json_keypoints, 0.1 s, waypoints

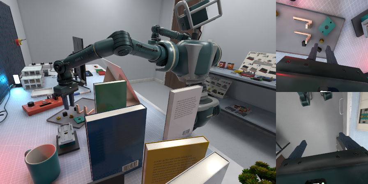R 416 15 289, 0 0 -100, 0 100 0, 110. L 135 745 78, 0 0 -100, -67 74 0, 28. Base. Camera -589 766 432, 79 -48 -38, -50 -86 5
{"right": {"points": [416.4, 15.3, 409.1, 416.4, -49.7, 289.1, 416.4, 80.3, 289.1]}, "left": {"points": [134.6, 745.6, 198.1, 118.6, 762.9, 78.0, 150.8, 727.6, 78.2]}, "base": [0.0, 0.0, 0.000]}

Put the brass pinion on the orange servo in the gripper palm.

{"left": {"points": [135.3, 745.1, 177.8, 119.3, 762.4, 57.8, 151.4, 727.0, 57.9]}, "base": [0.4, 0.3, 0.000]}
